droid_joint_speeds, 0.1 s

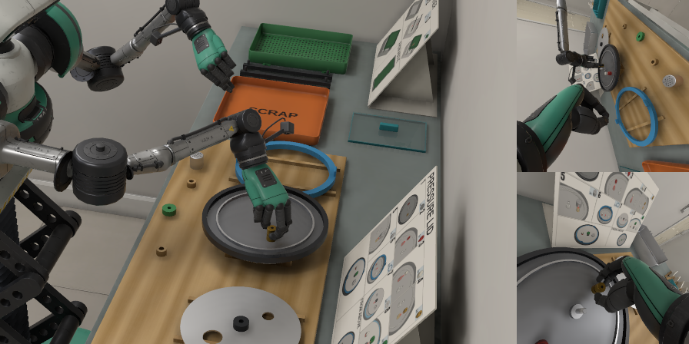R joints 92 9 -90 65 50 -96 101, 627 -52 96, 0 -1 -100, 69 -72 1, 20, tips 14 30 124, 25 65 126, 6 64 125, -10 43 56, -22 41 51. L joints 17 48 20 127 78 -86 -65, 460 301 216, 63 13 -77, -20 98 0, 0, tips 12 -41 123, 17 -49 125, 7 -45 63, -10 -43 56, -22 -42 51. Torso joints 255. Base. Camera 781 -1453 1149, -11 83 -55, 98 17 6

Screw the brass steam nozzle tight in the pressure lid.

[-0.07, 0.75, 0.08, 0.80, 0.04, 1.09, -1.59, 0.78, 0.000, 0.000, 0.000, 0.000, 0.000, 0.000, 0.000, 0.000, 0.000, 0.005, -0.005, 0.014, -0.004, -0.010, 0.010, 0.00, 0.00, -0.01, -0.01, 0.00, 0.00, 0.00, 1.00, 0.000, 0.000, 0.000, 0.000, 0.000, 0.000, 0.000, 0.000, 0.000, 0.000, 0.000, 0.000, 0.000, 0.000, 0.000, 0.000, 0.000, 0.000, 0.00]
